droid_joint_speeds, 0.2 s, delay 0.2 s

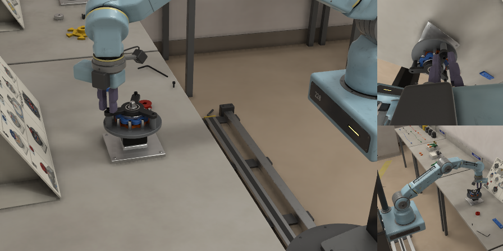R joints 1 58 9 60 -30 74 -59, 727 42 117, 0 0 -100, 73 -68 0, 14. Torso joints 531. Base. Camera 921 1213 743, -26 -83 -49, -96 29 2

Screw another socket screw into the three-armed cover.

[0.15, 0.01, 0.29, 0.03, -0.24, 0.00, -1.28, 0.80, 0.000, 0.000, 0.000, 0.00]
